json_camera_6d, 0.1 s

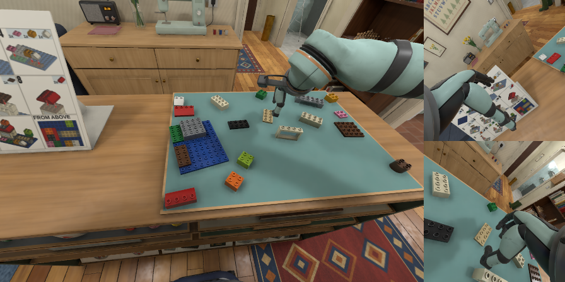R 182 -96 455, -5 64 77, 27 -73 63, 27, tips 13 12 91, 13 67 91, 5 37 62. L -323 -161 136, -5 64 77, 14 76 -63, 81, tips 13 10 103, 18 -89 104, 3 -90 105. Base. Head -9 32. Camera 349, 5 -64 -77
{"right": {"position": [0.182, -0.096, 0.455], "rotation": [-0.961, -0.241, 0.135, 0.271, -0.729, 0.629], "gripper": 0.027, "thumb": [0.013, 0.012, 0.091], "index": [0.013, 0.067, 0.091], "middle": [0.005, 0.037, 0.062]}, "left": {"position": [-0.323, -0.161, 0.136], "rotation": [0.989, -0.079, 0.126, 0.141, 0.764, -0.630], "gripper": 0.081, "thumb": [0.013, 0.010, 0.103], "index": [0.018, -0.089, 0.104], "middle": [0.003, -0.090, 0.105]}, "base": [0.000, 0.000, 0.000], "head": [-0.149, 0.551]}

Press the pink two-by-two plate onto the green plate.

{"right": {"position": [0.220, -0.102, 0.462], "rotation": [-0.914, -0.340, 0.221, 0.402, -0.688, 0.604], "gripper": 0.027, "thumb": [0.013, 0.012, 0.091], "index": [0.013, 0.067, 0.091], "middle": [0.005, 0.037, 0.062]}, "left": {"position": [-0.323, -0.161, 0.137], "rotation": [0.989, -0.079, 0.126, 0.141, 0.763, -0.630], "gripper": 0.081, "thumb": [0.013, 0.010, 0.103], "index": [0.018, -0.089, 0.104], "middle": [0.003, -0.090, 0.105]}, "base": [0.000, 0.000, 0.000], "head": [-0.149, 0.551]}
